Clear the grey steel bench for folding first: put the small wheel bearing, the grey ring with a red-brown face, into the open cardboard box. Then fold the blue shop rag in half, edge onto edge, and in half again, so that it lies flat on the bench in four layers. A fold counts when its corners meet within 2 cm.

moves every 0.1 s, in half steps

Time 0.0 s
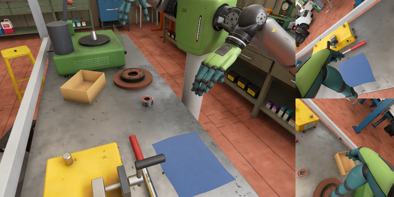C536 R486549460500600500413499451096t515488623i521606624m504606625r487607622l472604602e461517543 L549582381500600501588500548096t515512623i521394624m504394625r487393622l472396602e642578400

hold
R503512495500494500500t500505501i500495501m500495500r500495500l500497502
R507532489500488500500
R512558480500478500500i500495501m500495500r500495500l500497502
R515578472500468500500t500505500i500495500m500495500r500495500l500496502
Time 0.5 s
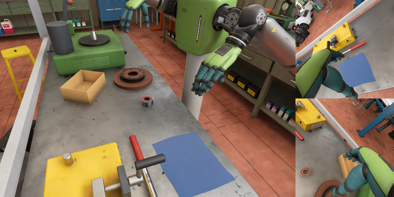C536 R488558457499600500420499440093t515493624i521600625m504601625r487601622l472601604e459521542 L549582381500600500588500548096t515512623i521394624m504394625r487393622l472396602e642578400

R519592466500464500500m500495500r500495500
R520596465499462498500t500506501i500498500m500499500l500497502e484556487
R520594465499462498500t500513501i500494501m500497500e487554490
R520594468500462500500t500501500i500499500m500499500
R519594466500462500500t500497500i500501500
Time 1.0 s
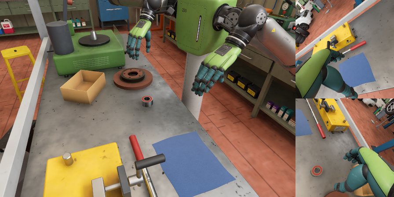C536 R493584447499600500446500416078t515503625i521594626m504597625r488597622l472596607e455537538 L549582381500600500588500548096t515512623i521394624m504394625r487393622l472396602e642578400

R520596465499462498500t500493499i500503499
R518594469499462498500e495560488
R515596472499462498500e498556491
R512598477499472498500
R508596485500486500500
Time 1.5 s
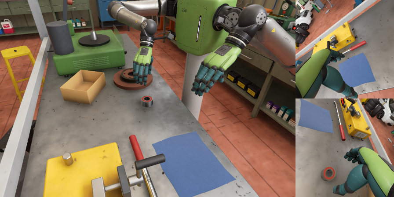C536 R497610440500600501474501403084t515497624i521596625m504597625r488597622l472596607e455553535 L549582381500600500588500548096t515512623i521394624m504394625r487393622l472396602e642578400

R506582492
R502564496
R500538500
R500514500
hold
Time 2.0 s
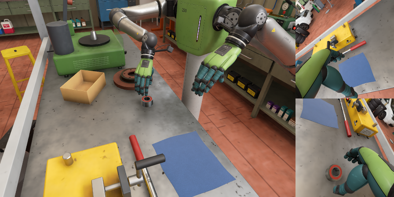C536 R498622439500600501475501403085t515497624i521596625m504597625r488597622l472596607e456563533 L549582381500600500588500548096t515512623i521394624m504394625r487393622l472396602e642578400

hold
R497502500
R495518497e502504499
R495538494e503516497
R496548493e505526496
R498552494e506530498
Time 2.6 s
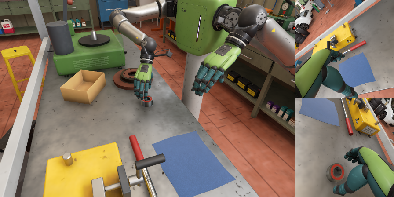C536 R497628438500600501475501403085t515497624i521596625m504597625r488597622l472596607e456566533 L549582381500600500588500548096t515512623i521394624m504394625r487393622l472396602e642578400

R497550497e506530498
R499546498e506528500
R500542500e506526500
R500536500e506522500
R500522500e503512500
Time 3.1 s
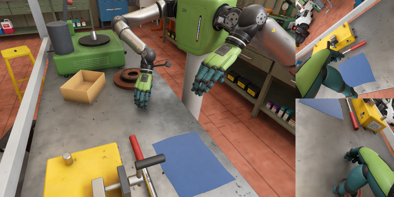C536 R497640437500600501475501403085t515497624i521596625m504597625r488597622l472596607e458573532 L549582381500600500588500548096t515512623i521394624m504394625r487393622l472396602e642578400

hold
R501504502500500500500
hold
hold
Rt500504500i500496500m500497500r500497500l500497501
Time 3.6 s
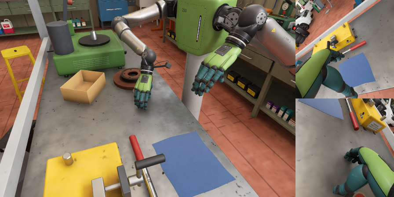C536 R497641437499600499475499403085t515497624i521596625m504596625r488597622l472596607e458574532 L549582381500600500588500548096t515512623i521394624m504394625r487393622l472396602e642578400

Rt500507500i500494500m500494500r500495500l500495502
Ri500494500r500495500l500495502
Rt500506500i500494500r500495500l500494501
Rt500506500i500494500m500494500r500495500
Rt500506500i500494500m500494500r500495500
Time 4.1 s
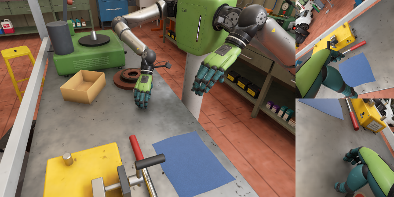C536 R497641437500600499475499403067t515506624i521586625m504591624r488589622l473585610e458574532 L549582381500600500588500548096t515512623i521394624m504394625r487393622l472396602e642578400

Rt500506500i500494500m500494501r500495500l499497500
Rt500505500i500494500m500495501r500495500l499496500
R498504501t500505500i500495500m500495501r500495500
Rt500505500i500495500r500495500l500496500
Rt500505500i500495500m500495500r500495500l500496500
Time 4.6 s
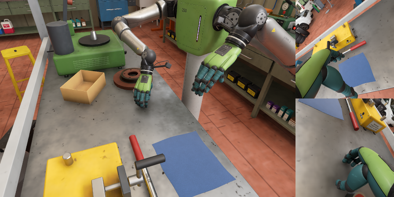C536 R497641437500600499475499403054t515514624i521578625m504586625r488581622l472580609e458573532 L549582381500600500588500548096t515512623i521394624m504394625r487393622l472396602e642578400

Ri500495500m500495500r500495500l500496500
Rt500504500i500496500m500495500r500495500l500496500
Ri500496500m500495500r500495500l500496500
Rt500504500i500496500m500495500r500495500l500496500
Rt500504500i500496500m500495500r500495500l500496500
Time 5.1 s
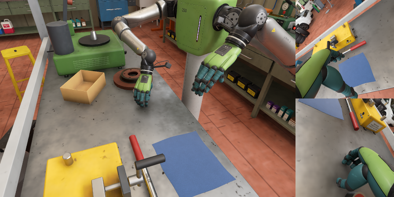C536 R497641437500600499475499403044t515518624i521574625m504579625r488574622l472574609e458573532 L549582381500600500588500548096t515512623i521394624m504394625r487393622l472396602e642578400

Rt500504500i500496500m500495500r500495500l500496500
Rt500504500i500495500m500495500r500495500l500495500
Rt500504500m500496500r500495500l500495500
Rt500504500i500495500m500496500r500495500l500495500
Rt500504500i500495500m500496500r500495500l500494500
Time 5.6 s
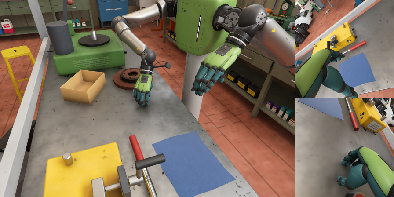C536 R497641437500600499475499403034t515523624i521571626m504573625r488566622l472567610e458573532 L549582381500600500588500548096t515512623i521394624m504394625r487393622l472396602e642578400

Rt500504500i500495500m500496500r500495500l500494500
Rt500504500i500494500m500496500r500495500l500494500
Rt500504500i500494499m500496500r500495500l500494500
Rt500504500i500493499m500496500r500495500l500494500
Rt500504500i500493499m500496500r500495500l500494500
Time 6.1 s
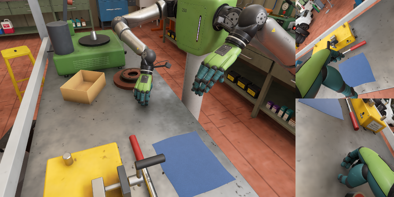C536 R497641437500600500475500403022t515529624i521564625m504566625r488558622l472557610e458573532 L549582381500600500588500548096t515512623i521394624m504394625r487393622l472396602e642578400

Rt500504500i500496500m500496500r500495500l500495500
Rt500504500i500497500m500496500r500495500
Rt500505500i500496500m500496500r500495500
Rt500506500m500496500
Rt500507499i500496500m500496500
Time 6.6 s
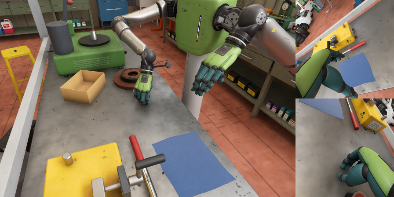C536 R497641437500600500475500403014t515530625i521558625m504561625r488552622l472553610e458573532 L549582381500600500588500548096t515512623i521394624m504394625r487393622l472396602e642578400

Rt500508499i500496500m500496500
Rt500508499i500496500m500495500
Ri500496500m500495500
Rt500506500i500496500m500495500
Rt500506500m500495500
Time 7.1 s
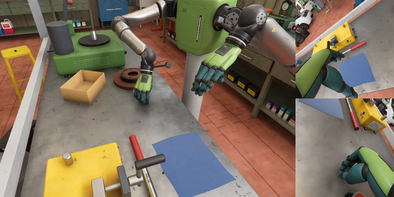C536 R497641437500600500475500403001t515537625i521552625m504553625r488551622l472553610e458573532 L549582381500600500588500548096t515512623i521394624m504394625r487393622l472396602e642578400

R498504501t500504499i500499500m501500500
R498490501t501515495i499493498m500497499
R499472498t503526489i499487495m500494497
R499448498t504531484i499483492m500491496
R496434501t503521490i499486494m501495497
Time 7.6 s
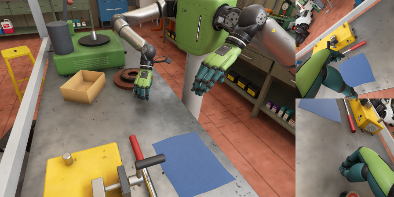C536 R496633437500600500475500403000t514546623i520552626m504550624r488551622l472553610e457570532 L549582381500600501588500548096t515512623i521394624m504394625r487393622l472396602e642578400

R494428502t502511495i500491496m501498499e490452506
R490426503t502501499i502496498m500501500e491448508
R485426504t500498500i500498499m499501501e492452512
R483432504e492458515
R485446504i499498500
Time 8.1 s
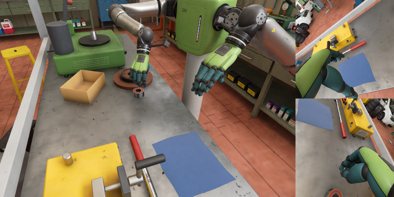C536 R493614438500600500475500403000t514543623i522552626m503551625r488551622l472553610e455558535 L549582381500600500588500548096t515512623i521394624m504394625r487393622l472396602e642578400

R490464503m500499500
R491480502
hold
R500500500m501499499
Ri500498499
hold
Rt501502499
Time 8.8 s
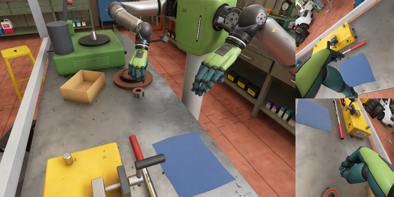C536 R492610439500600500475500403000t514542623i522551626m504551625r488551622l472553610e454555537 L549582381500600501588500548096t515512623i521394624m504394625r487393622l472396602e642578400

R498504504500506500500t501498500i500502500m500504501r499504501l499503501
R494508515500516500500t500481503i501518503m499519503r499516503l497515503
R491514526500526500500t500465503i502536502m499538502r499536502l498533500
R490518529500530500500t500459501i500539500m500538500r500538499l500535497
R490520532500532500500t501472498i498526497r501526497l502524496
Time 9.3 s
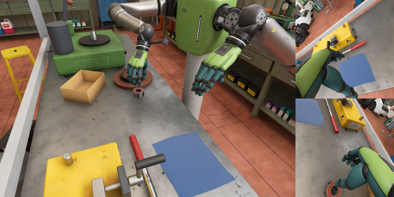C536 R490613444500600500456500410067t514506626i523588628m504588627r487587624l470587610e453557538 L549582381500600501588500548096t515512623i521394624m504394625r487393622l472396602e642578400

R489520533500534500500t501486498i498512497m501512498r501512497l502512496e498506507
R489520533501536502500m500504499r501505499l502506497
R490520532501536502500l501504498
R492524531502530499500r500502500
R489528527502522499500
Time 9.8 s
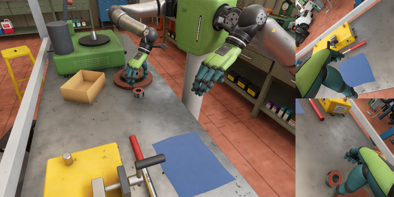C536 R487619453501600500431500428082t515498624i521595625m504595625r488595622l473593608e453560540 L549582381500600501588500548096t515512623i521394624m504394625r487393622l472396602e642579400

R492532525501514502500
R494534521501506502500
R494526515500502500500
R498512507
hold
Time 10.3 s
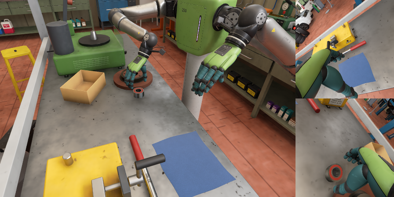C536 R485625457500600500428500431082t515498624i521595625m504595625r488596622l473593608e453565543 L549582381500600500588500548096t515512623i521394624m504394625r487393622l472396602e642579400

hold
hold
R502520499e503504495
R503540497
R503548497
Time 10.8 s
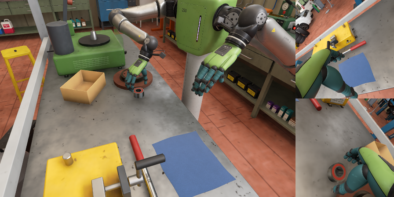C536 R486631456500600500428500431082t515498624i521595625m504595625r488596622l473593608e453566542 L549582381500600500588500548096t515512623i521394624m504394625r487393622l472396602e642578400

R502548499
R503544500
R501538502
R500520500
hold
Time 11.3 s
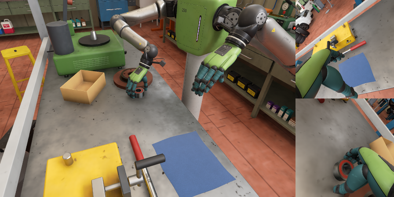C536 R486640456500600500428500431082t515498624i521595625m504595625r488596622l473593608e454573541 L549582381500600500588500548096t515512623i521394624m504394625r487393622l472396602e642578400

R500500500
hold
Rt500503500i500497500m500497500r500498500l499496501
Rt500505500i500494500m500495500r500496500l499494502
Rt500505500r500496500l500494501
Rt500505500i500494500m500495500r500495500l500498500
Rt500505500i500494500m500495500r500495500l499501499
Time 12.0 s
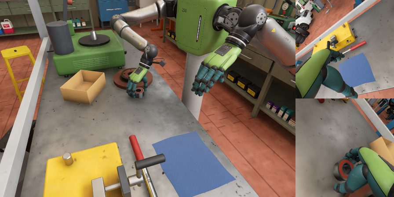C536 R486640456500600500428500431071t515503624i521589625m504590625r488591622l474583611e454573542 L549582381500600500588500548096t515512623i521394624m504394625r487393622l472396602e642578400

Rt500505500i500494500m500495500r500495500l499503498
Rt500505500i500495500m500495500r500495500
Rt500505500i500499500m500495500r500495500l499504498
Rt500505500m500495500r500495500l499508498
Rt500505500m500495500r500495500
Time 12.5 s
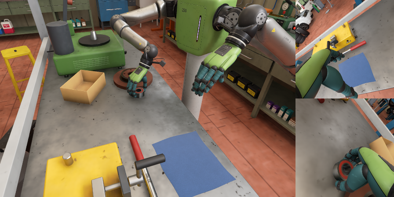C536 R486640456500600500428500431058t515511624i521584625m504583626r488583622l473584611e454573542 L549582381500600501588500548096t515512623i521394624m504394625r487393622l472396602e642578400

Rt500504500m500500499r500495500
Rt500505500i499497500m500498499r500495500
Rt501517498i499491500m500495499
Rt502528495i499484499m500491499l500499500
R500496500t502531493i500483498m500490498e499490496
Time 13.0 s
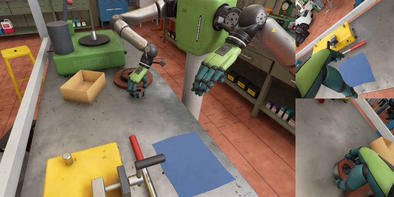C536 R486640456500600500428500431053t516514624i521582626m504582625r488577622l473590609e454573542 L549582381500600500588500548096t515512623i521394624m504394625r487393622l472396602e642578400

R499478498t502531493i500482498m501488498r500499500l500499500
R499454498i500481497m501487498r500498500l500498501
R497430500i499481497
R492416499e492450506
R486408502l500501500e491442511
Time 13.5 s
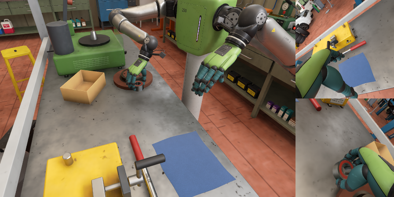C536 R486627456500600500428500431052t516515625i522582626m504582626r488575622l473587610e453565542 L549582381500600501588500548096t515512623i521394624m504394625r487393622l472396602e642578400

R481410503e492446515
R480426501e494458515
R483446501e496470514
R490472501e498484507
R497490500
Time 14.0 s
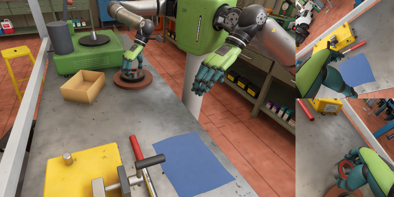C536 R481610457500600500428500431052t516515625i521582625m504582626r488575622l473588610e451555546 L549582381500600501588500548096t515512623i521394624m504394625r487393622l472396602e642578400

hold
hold
R480498504500496500500 L499510483500502500500t500498501i500502501m500503500r500503500l500502501
R454498507500490500500 L498524463501506502500t500492501i500508501m500508500r500509500l500506503
R427496509500486500500 L495538444503510500500t500489501i500511501m500512500r500512500l500508504
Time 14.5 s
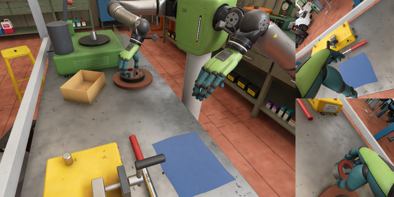C536 R475610458500600500431500427052t516515625i521582625m504582626r488575622l473588610e450555550 L548585376499600501589500546092t515507624i521400626m504399625r488399622l472400604e642580400

R408494512500482500500 L494548427503512500500t500488500i500513500m500512500r500512500
R397494514500478500500e494494570 L493554417503512503500t500488500i500511500m500512500r500512500l500504502
R391494516499476498500e497492565 L492558413503514503500t500496500i500502500m500501500r500506500l501506503
R392492515499478498500 L493556414503514503500t500485500i500507500m500505500r500506500l501508503
R389492515498478501500 L492558413503514503500t500496500i500503500m500504500
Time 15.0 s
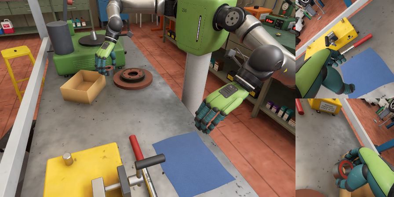C536 R446608461501600501448501415052t516515625i521582625m504582626r488575622l473588610e449554567 L546600353498600505594500534064t515490624i521413626m504411625r488413622l473410609e636585400

R394494514498478501500 L493556414501514502500t500491500i500504500m500503500l500504501
R392494515498478501500 L492558416501514502500t500503500m500503500
R395502515498476501500 L491566424501514502500m500501500
R404514513500476500500 L493574438503514500500
R430540510500484500500e500522487 L493578461501508502500
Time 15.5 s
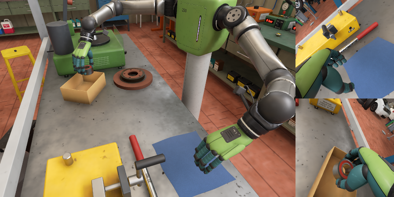C536 R421609465501600500465500406052t516515625i521582625m504582626r488575622l473588610e449557570 L544616335497600508598501522061t515491624i521415626m504414625r488414622l473412609e620590396

R458568506e501530489 L492578481
R484582503500498503500e502536493 L496564498
R496584501e502538493 L497548505
R503568500e503530495 L498522504
R503554500e503524495
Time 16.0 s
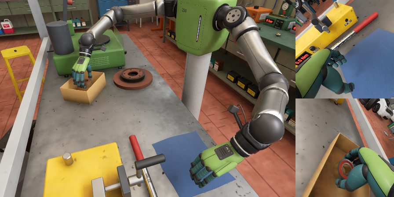C536 R415630465500600500468500405052t516515625i521582625m504582626r488575622l473588610e450566567 L543630333496600508598502521061t515491624i521415626m504414625r488414622l473412609e617595398

R500538500e502518496
R501534502e502514496 L500500500
R500528500
R500524500
R500514500
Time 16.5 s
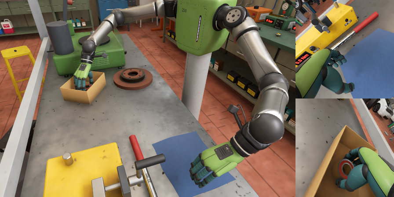C536 R415639465500600500468500405052t516515625i521581625m504582626r488575622l473588610e450570566 L543630333496600508598502521061t515491624i521415626m504414625r488414622l473412609e617595398

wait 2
R501504502t500516497i500491499m500494499
Rt500499500i500499500m500499500l500501500
Ri500501500m500501500r500501500
Rt500499500i500502500m500502500r500502500l500502499
R500502500t500499500i500502500m500502500r500503500l500502499
Rt500498500i500502500m500502500r500504500l500503499
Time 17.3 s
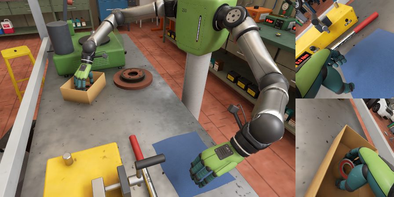C536 R415639465500600500468500405057t515513625i522584625m504585626r488577622l473589609e450571566 L543630333496600508598502521061t515491624i521415626m504414625r488414622l473412609e617595398

R500500500t500490500i500508500m500508500r500513500l500507498
Rr500513500l500507497
Ri499504500m500504500
Rl499502499
R500488500l499501500
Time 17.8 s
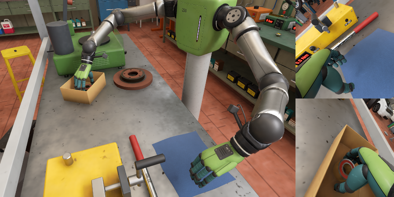C536 R415639465500600500468500405073t515503625i521591626m504591626r488591622l473594607e450571566 L543630333496600508598502521061t515491624i521415626m504414625r488414622l473412609e617595398

R500468500i500499500l499501500
R499442498l499500500
R499420498t500501500l500498501
R500406500e495454509
R500402500e495452507
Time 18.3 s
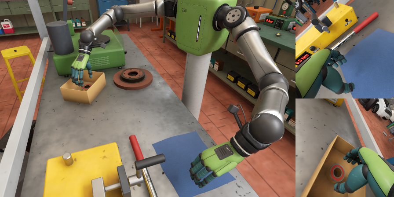C536 R415623465500600500468500405073t515503624i521590626m504591626r488591622l472593608e449563568 L543630333496600508598502521061t515491624i521415626m504414625r488414622l473412609e617595398

R499414498e498460504
R500440500
R500462500
R500484500
hold
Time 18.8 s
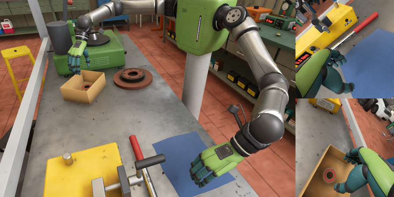C536 R415608465500600500468500405072t515503624i521590626m504591626r488591622l473592608e449557569 L543630333496600508598502521061t515491624i521415626m504414625r488414622l473412609e617595398

hold
L502514499
L502528496500502500500
L502530496
R500500500 L502524496
